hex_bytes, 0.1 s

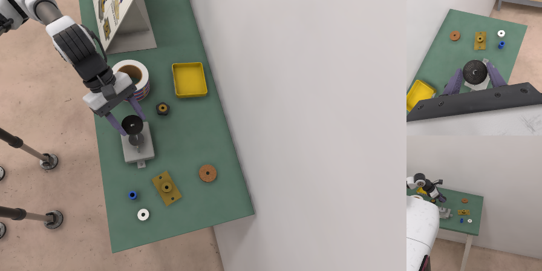R -94 640 270, 47 78 -42, -67 0 -74, 55. Camera 805, 14 92 35, 99 -15 0

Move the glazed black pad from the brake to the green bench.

8527A67D68487FF7A89CF
